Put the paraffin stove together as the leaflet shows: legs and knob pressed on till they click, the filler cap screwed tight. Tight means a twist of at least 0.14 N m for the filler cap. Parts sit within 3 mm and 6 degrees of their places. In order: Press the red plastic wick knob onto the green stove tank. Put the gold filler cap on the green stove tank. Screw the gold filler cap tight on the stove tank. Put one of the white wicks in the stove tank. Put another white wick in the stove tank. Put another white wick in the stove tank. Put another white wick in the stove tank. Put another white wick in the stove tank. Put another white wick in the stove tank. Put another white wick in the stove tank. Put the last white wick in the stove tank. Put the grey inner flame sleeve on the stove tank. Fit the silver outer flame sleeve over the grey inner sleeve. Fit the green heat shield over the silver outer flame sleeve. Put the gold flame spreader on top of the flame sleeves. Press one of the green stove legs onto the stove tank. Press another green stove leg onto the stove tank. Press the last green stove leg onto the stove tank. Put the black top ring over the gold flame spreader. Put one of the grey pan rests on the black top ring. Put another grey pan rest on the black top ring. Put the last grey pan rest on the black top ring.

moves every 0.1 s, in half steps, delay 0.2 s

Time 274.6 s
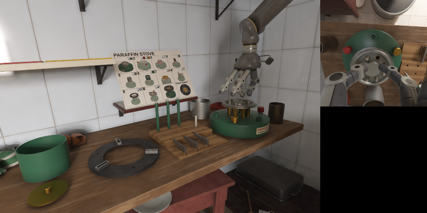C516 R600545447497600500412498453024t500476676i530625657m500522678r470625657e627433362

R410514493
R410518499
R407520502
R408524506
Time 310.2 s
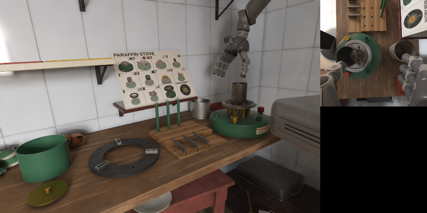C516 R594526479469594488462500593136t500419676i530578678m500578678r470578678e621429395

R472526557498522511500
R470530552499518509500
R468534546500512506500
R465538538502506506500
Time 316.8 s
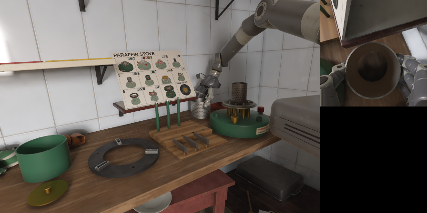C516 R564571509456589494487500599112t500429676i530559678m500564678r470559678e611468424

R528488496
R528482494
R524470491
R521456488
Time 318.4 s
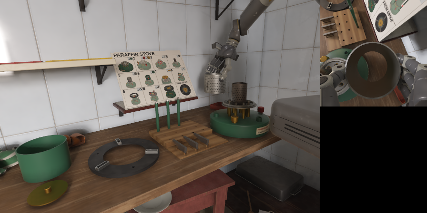C516 R581528491455589495487499599112t500430676i530559678m500564678r470559678e620435401

R511440472
R513444467
R519454459
R524470449
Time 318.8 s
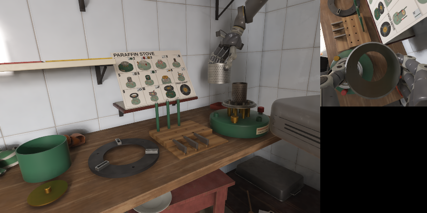C516 R584515484455589495487499599112t500430676i530559678m500564678r470559678e621427393

R527482441
R531492435
R533498432
R532502437
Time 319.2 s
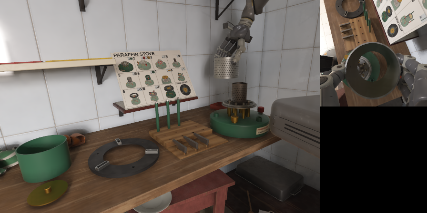C516 R589510473455589495487499599112t500430676i530559678m500564678r470559678e621422384

R530506444
R525512452
R519520465
R514532480
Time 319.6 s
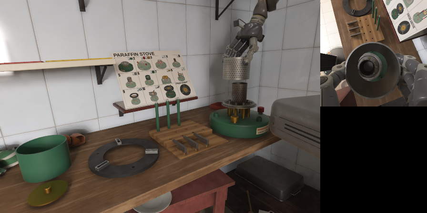C516 R596511460455589495487499599112t500430676i530559678m500564678r470559678e622416372

R507540491
R501542497
R497542499
R499544498
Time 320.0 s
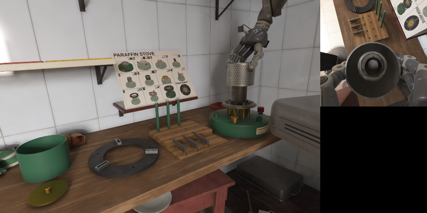C516 R598520456455589494487500599112t500430676i530559678m500564678r470559678e623416371

R500544500
R501540502
R500534500
R499522498
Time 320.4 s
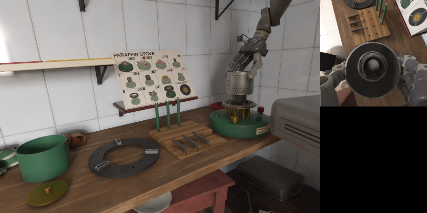C516 R598530456455589494486500599112t500430676i530559678m500564678r470559678e624418376

R499512498
hold
hold
hold
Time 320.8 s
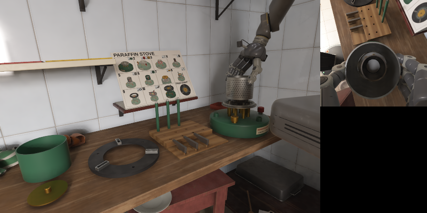C516 R598533456455589494487500599112t500430676i530559678m500564678r470559678e624418377

R500500500
R500504500
R501508502502500499500
R501510502
R501510502502500499500
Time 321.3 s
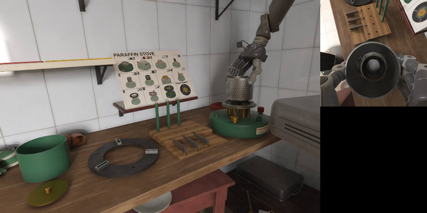C516 R598534456455589494487500599112t500430676i530559678m500564678r470559678e624419378

R501510502
R500510500
R500510500
R500508500
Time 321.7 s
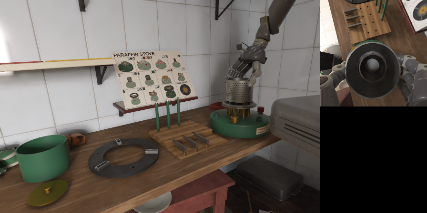C516 R598537456456590495487499599112t500430676i530559678m500564678r470559678e624419379

R502508499
R502510499
R502510499
R500510500
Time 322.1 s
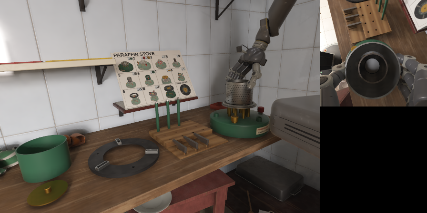C516 R598539456456590495487499599112t500430676i530559678m500564678r470559678e625420380

R500510500
R500508500
R500504500
R500498500
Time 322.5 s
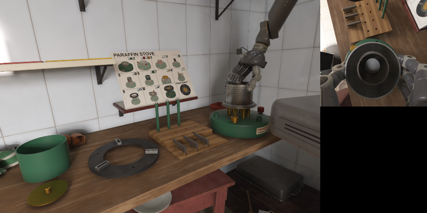C516 R598541456456590495487499599111t500430676i530559678m500564678r470559678e625420381

hold
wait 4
R500500500t500515502i500495501m500490501r500494501
Rt500499502i500509500m500506500r500507500
Rt500474495i500537494m500526497r500532496
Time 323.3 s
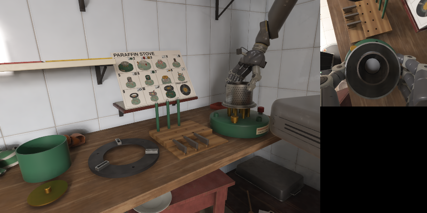C516 R598541456456590495487499599112t500430676i530559678m500565678r470560678e625420381

Rt500458486i500545489m500540490r500550487
Rt500456480i500543486m500539486r500548483
Rt500470483i500528487m500526487r500528487
Rt500484489i500517490m500518489r500515491
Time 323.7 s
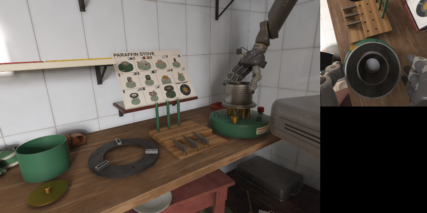C516 R598541456456590495487499599152t500396667i530601670m500600671r470604669e625420381

Ri500509494
Rm500507496
Rr500501499
R500496500t500499499
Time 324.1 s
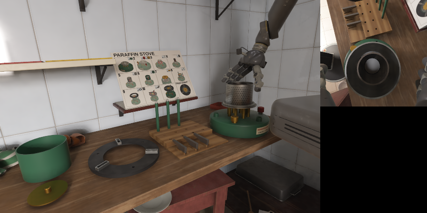C516 R598541456456590495487499599152t500382657i530618661m500616661r470618661e625420381

R503490501
R504480500t500509508i500491505m500490506r500491505
R507466502t500512510i500487508m500487508r500487508
R506456500t500512510i500488508m500487508r500488508
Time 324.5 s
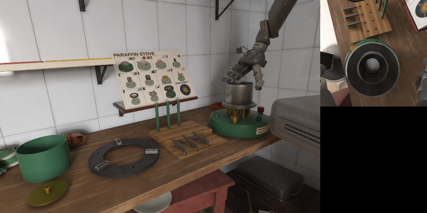C516 R598539457456590495487499599152t500381656i530618660m500619660r470618660e625420380

R506452500501500502500t500512509i500490507m500493505r500490507
R504452499502498499500t500504504i500494504m500495504r500495504
R497454497501494497500t500504503i500495503m500496503r500495503
R485462493502486495500t500501501i500499501m500499501r500499501
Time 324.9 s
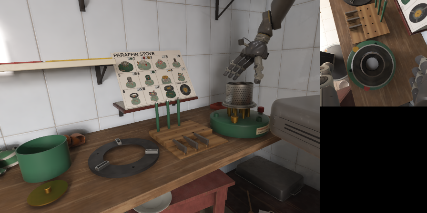C516 R600529456456590496486498599152t500394668i530603670m500605669r470603670e624417374

R474476486504478492500t500506503i500497502m500498501r500497502
R464484483505474490500t500502501i500499501m500498501r500499501
R461490482505472490500t500504502
R457492482504468488500t500505503i500499501m500497502r500498501
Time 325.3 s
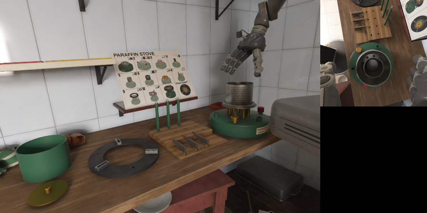C516 R595522454462592493472496596152t500398670i530601672m500602671r470601672e621415371

R456494480506468487500t500506504i500498501
R456492478506468487500t500505503r500498501
R456492478506468487500t500497498i500501500m500501500r500501500
R455492483507466489500i500501499
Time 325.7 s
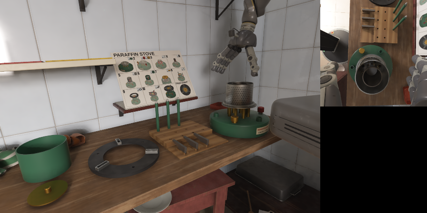C516 R586521449473596489449496586152t500402673i530599673m500599673r470599673e617414368

R454492481507466489500
R453492477508468486500
R450494474508468488500
R445496471509468490500
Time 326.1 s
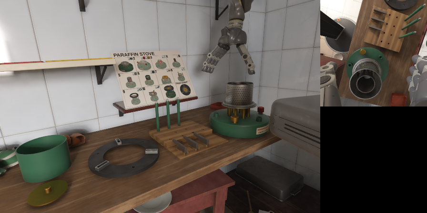C516 R577519445483598488431496572152t500398670i530600672m500601672r470601672e614413366

R441498467510470492500
R433500463513472495500
R424504462516470496500
R418508458516468498500
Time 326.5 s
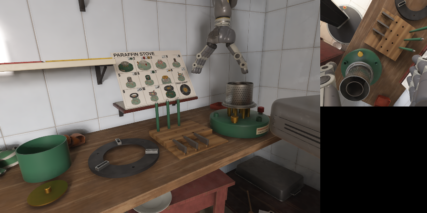C516 R563519438493600495414497551152t500398670i530600672m500601672r470601672e609412361

R418510456515468499500
R421508455515468499500
R425506458515470499500
R425504459516470498500
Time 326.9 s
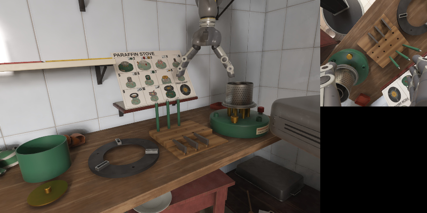C516 R545521428495600505404494528152t500398670i530600672m500601672r470601672e606411356

R423504458516470498500
R419506455516468498500
R419510455516468498500
R420510457516468498500
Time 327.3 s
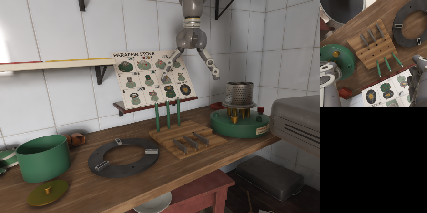C516 R528522419495599516400494504152t500398670i530600672m500601672r470601672e602411355

R421508459515468499500
R419508460515470499500
R414510457515472499500
R412510458511476500500
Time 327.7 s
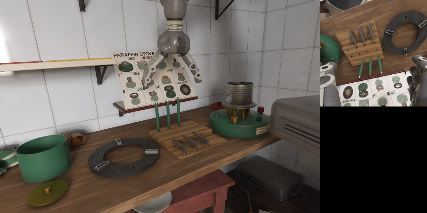C516 R512524412492597524402497482152t500398670i530600672m500601672r470601672e598412356

R413510460510480503500
R413512460508482504500
R409512457506484504500
R407514456504486505500
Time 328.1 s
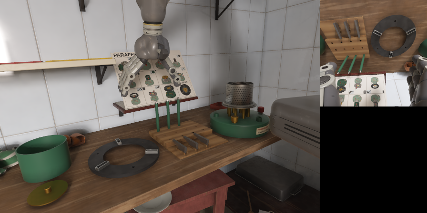C516 R490527401487594531407499463152t500398670i530600672m500601672r470601672e585417362

R407512456504486505500
R409512457506486504500
R412512458506488504500
R412512458505488507500
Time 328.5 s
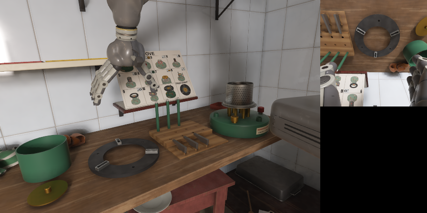C516 R472529393482593532411498455152t500398670i530600672m500601672r470601672e575422365

R407512458505486507500
R407512458506486504500
R410512459506486504500
R409510457507484506500
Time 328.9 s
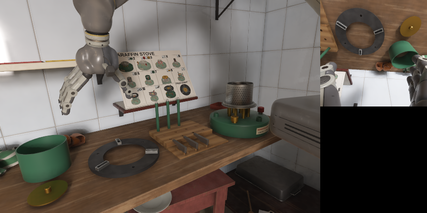C516 R449532382476591534416498445152t500398670i530600672m500601672r470601672e557433364

R405510456507484506500e437554485
R404512454506486504500
R403514457504486505500
R409512461505486507500
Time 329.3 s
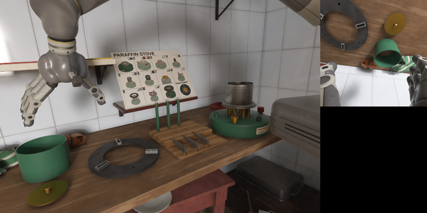C516 R428535372470589534423499436152t500398670i530600672m500601672r470601672e542445360

R420510468505488507500
R432514478504490505500
R447522494503492503500
R463530516503494503500
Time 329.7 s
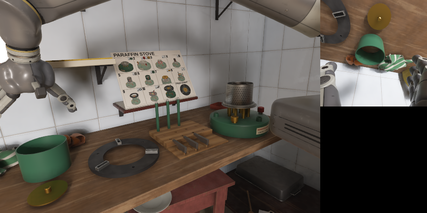C516 R410538364465587534429499430152t500398670i530600672m500601672r470601672e530460352

R478534534
R487538539
R490538538
R491538533
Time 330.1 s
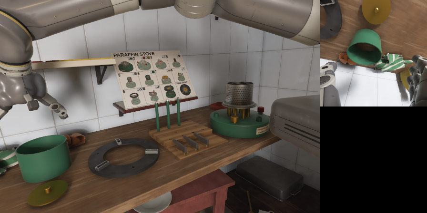C516 R404546370464587534430499428152t500398670i530600672m500601672r470601672e526469353

R491534533
R493526528
R496518518
R499508509
